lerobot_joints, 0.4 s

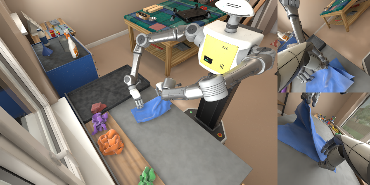R joints 52 64 -101 81 2 35 51, 571 -280 26, 6 27 -96, 23 93 28, 29, tips 15 28 134, 25 73 135, 7 73 135, -11 75 131. L joints 95 19 -114 92 -46 15 129, 426 -178 148, 0 -2 -100, 24 97 -2, 0, tips 17 -42 136, 28 -54 136, 8 -55 136, -11 -51 131. Torso joints 792. Base. Camera 1027 448 1061, -37 -59 -72, -81 59 -7
{"right_j1.pos": 52.0, "right_j2.pos": 64.3, "right_j3.pos": -100.7, "right_j4.pos": 80.7, "right_j5.pos": 1.7, "right_j6.pos": 34.7, "right_j7.pos": 50.7, "right_grip.pos": 28, "right_thumb_x.pos": 14.8, "right_thumb_y.pos": 27.8, "right_thumb_z.pos": 134.0, "right_index_x.pos": 24.9, "right_index_y.pos": 73.3, "right_index_z.pos": 135.1, "right_middle_x.pos": 6.7, "right_middle_y.pos": 73.4, "right_middle_z.pos": 135.1, "right_ring_x.pos": -11.2, "right_ring_y.pos": 74.5, "right_ring_z.pos": 131.2, "left_j1.pos": 94.9, "left_j2.pos": 18.6, "left_j3.pos": -114.0, "left_j4.pos": 92.1, "left_j5.pos": -46.0, "left_j6.pos": 14.6, "left_j7.pos": 129.3, "left_grip.pos": 0, "left_thumb_x.pos": 17.0, "left_thumb_y.pos": -42.5, "left_thumb_z.pos": 135.9, "left_index_x.pos": 28.0, "left_index_y.pos": -54.0, "left_index_z.pos": 135.7, "left_middle_x.pos": 7.7, "left_middle_y.pos": -54.8, "left_middle_z.pos": 136.3, "left_ring_x.pos": -11.5, "left_ring_y.pos": -51.5, "left_ring_z.pos": 131.2, "t1.pos": 792.3, "forward.pos": 0.0, "left.pos": 0.0, "turn_left.pos": 0.0}

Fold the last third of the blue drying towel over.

{"right_j1.pos": 50.1, "right_j2.pos": 64.4, "right_j3.pos": -98.9, "right_j4.pos": 80.6, "right_j5.pos": 2.7, "right_j6.pos": 35.7, "right_j7.pos": 48.6, "right_grip.pos": 29, "right_thumb_x.pos": 15.3, "right_thumb_y.pos": 28.1, "right_thumb_z.pos": 134.0, "right_index_x.pos": 24.9, "right_index_y.pos": 73.5, "right_index_z.pos": 135.2, "right_middle_x.pos": 6.8, "right_middle_y.pos": 73.3, "right_middle_z.pos": 135.2, "right_ring_x.pos": -11.2, "right_ring_y.pos": 73.8, "right_ring_z.pos": 131.0, "left_j1.pos": 94.9, "left_j2.pos": 18.6, "left_j3.pos": -114.0, "left_j4.pos": 92.1, "left_j5.pos": -46.0, "left_j6.pos": 14.7, "left_j7.pos": 129.3, "left_grip.pos": 0, "left_thumb_x.pos": 20.9, "left_thumb_y.pos": -70.8, "left_thumb_z.pos": 125.0, "left_index_x.pos": 21.9, "left_index_y.pos": -40.3, "left_index_z.pos": 130.1, "left_middle_x.pos": 6.2, "left_middle_y.pos": -46.0, "left_middle_z.pos": 132.1, "left_ring_x.pos": -11.5, "left_ring_y.pos": -51.8, "left_ring_z.pos": 131.1, "t1.pos": 792.3, "forward.pos": 0.0, "left.pos": 0.0, "turn_left.pos": 0.0}
